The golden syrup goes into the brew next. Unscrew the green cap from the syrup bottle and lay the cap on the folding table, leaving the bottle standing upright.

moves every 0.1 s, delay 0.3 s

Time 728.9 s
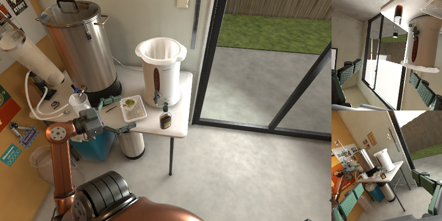C550 R610649282455510588588519543138e599686160 L458648374582517554448487584138e410698278

hold
R500502500 L500502500
R500508500e503504497 L500507500e493501494
R500516500e505511494 L501515500e489505490
R501525500e506519493 L501524500e486510487
R501531500e505525493 L501530500500500500500e490516487
R501536501e504528494 L500535501e494519486
R500534500500500501500e504528495 L500534500e497520489
R500532500e504528496 L500532500e498520491
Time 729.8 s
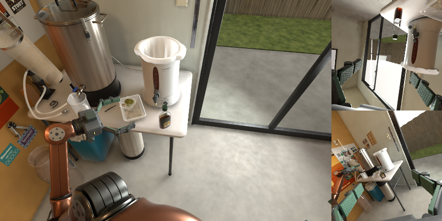C550 R609650281455510588588519543138e599685158 L457649373582517554448487584138e406696274

R500531500e504528496 L500530500e499521492
R500530500e505528497 L500529500e499520493
R500529500e505528497 L500529500e499520494
R500528500e506528497 L500528500e499520495
R500528500e506528497 L500529500e500520494
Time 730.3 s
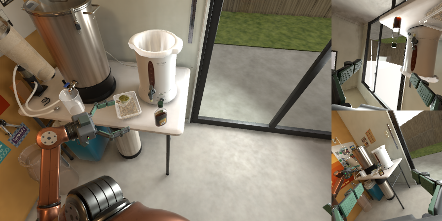C550 R603651277454510588588520543138e595684151 L451650369582518554448487584138e399692265

R500528500e506528497 L500529500e500520494
R500527499e506527496 L499528500e500519493
R499522499e508525496 L499523499e499517495
R499515499500500499500e508519497 L499516499e497512495
Re506510498 Le497506496
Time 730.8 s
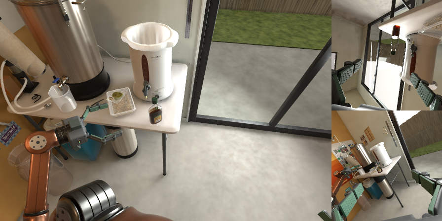C550 R597651272455510588588520543138e590683145 L445649365582518554448487584138e392688258

R499502499
hold
R499500500
hold
hold
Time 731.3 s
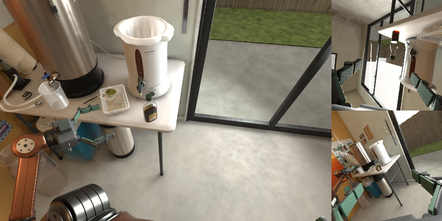C550 R591648268455510589588519543138e588681140 L439647361582517554448487584138e385683252

R491501508 L502498502504500505500
R482503518500500499500 L505495504507501511500
R468505532499500498500 L509490507513502519500
R457506542499501497500 L512487510516503525500
R449507550498501496500 L514485512520505530500
R443507555498501496500 L516484513521507534500
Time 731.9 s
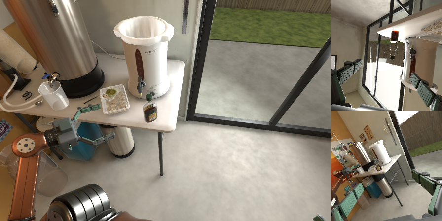C550 R589648270455510589588519543138e588682141 L440646361582519554448482584138e385683253

R440508558498501495500 L517483514522509536500
R438508560498501495500 L518483514522510537500
R437508560498501495500e516498565 L519483514521512537500
R438508560498500496500e510500571 L519483515520513537500
R438508560498500496500e502502577 L519484515518515537500
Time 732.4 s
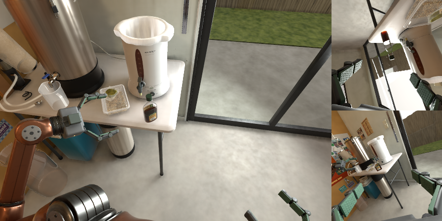C550 R570651289456515589589516542138e593682154 L445641366574537556470444577138e373671266

R438509561497500495500e494503580 L519484515517517537489
R438509561497501495500 L519485515516519537500
R439509561497501495497 L520486515515520537478
R439509562497501495500 L521487516514521537500
R440510562497501495493 L521487516512522536480e516446565
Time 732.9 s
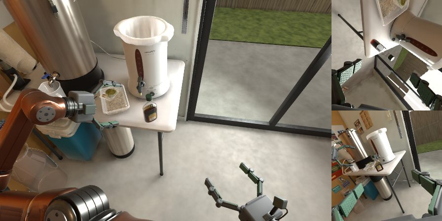C550 R545654313457519588590512541138e596682181 L452634371561557556519422560137e362648286

R440510562497501495500 L522488516510524535500e523453565
R440511562497501496496 L521489517509525535482e528453561
R440511562497501496500 L522492517507526535500e532455558
R440511562497501495496 L522494517506527535481e537458555
R441512563498501495500 L523497517504528534500
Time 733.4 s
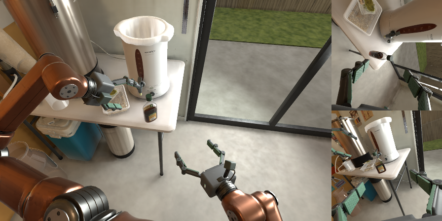C550 R521658338459525588591507540131e585683213 L460629378543574552570436532104e364624311

R442513563498501495496 L522500517503529533485
R448513560498501496500 L521503516501527530500
R454513554498501496500e461469546 L518505514500525526500
R465512544498500497500e476465538 L514506511499520521500
R476510534e488466530 L510506507499516516500
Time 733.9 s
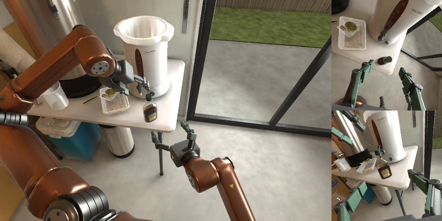C550 R498662362461530587592503540121e567678238 L469627385523586545597476496078e378607332

R487506520e495476519 L506504503
R495503510500501499500e498487510 L504501501
hold
hold
hold
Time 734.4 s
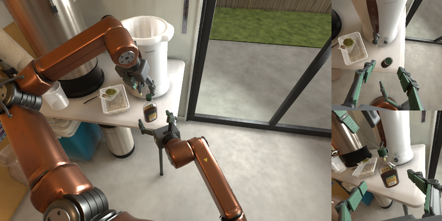C550 R484667380463534586592500540121e557666252 L475629389509591539595504469071e389597341

R500500500
hold
hold
L500499499
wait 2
R499504505500500500497 L502503503495500501480
R498509511500500500488 L504507508490500503500
R496515519e490488510 L506512514484500504500
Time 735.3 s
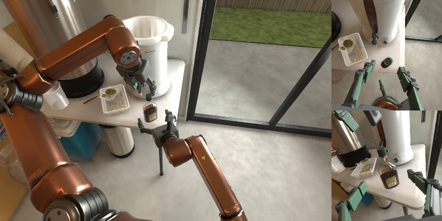C550 R484667381464534587592500539121e557664253 L475629389509591540595504468071e390597341

R494519526499500500485e489478516 L508516516481500505500e528488517
R491519529e484473519 L507519516479500505500
R490518530499500500486 L507521514479500505500
R492514526 L505520510481500504500
R493510520 L503516506485500503500
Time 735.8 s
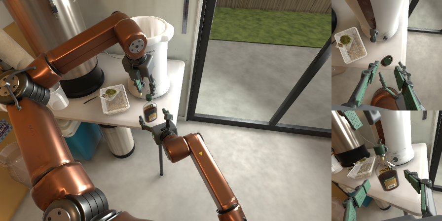C550 R482672387463534586592500539101e554661256 L477633393505597523594503467051e395593345

L501510502491500502500
R498502505
hold
R500499500501500500460 L500500499500500500500
R500500500501500500460
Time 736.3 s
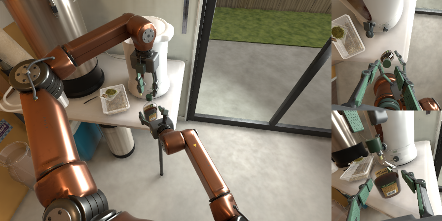C550 R479677396463535586592500539091e546653262 L479640397500600501594500467051e406589350

R500500500500500500460
R500500500500500500460
R500499499500500500460
R500499499500500500490
R500499499500500500490
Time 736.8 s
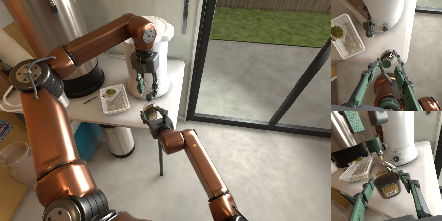C550 R479677396463534586592500539071e546653262 L479641397500600500594500467051e407589350

R500499499500500500490
hold
hold
hold
hold
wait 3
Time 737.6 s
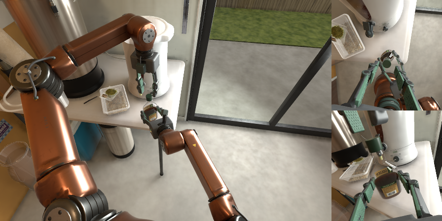C550 R479677396463534586592500539071e546653262 L478640397500600500594500467051e407589350

R501498499
hold
hold
R500498499
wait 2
L501510500
L502521500499500500491
L502525500
L501521500
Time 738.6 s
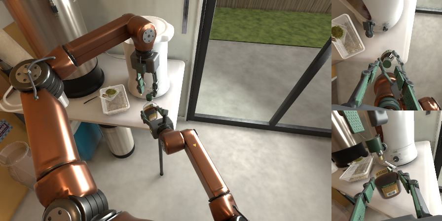C550 R479677396463535586592500539070e546653262 L479641397500600500594500467051e407589350

L501513499
hold
hold
L500500499501500500460
hold
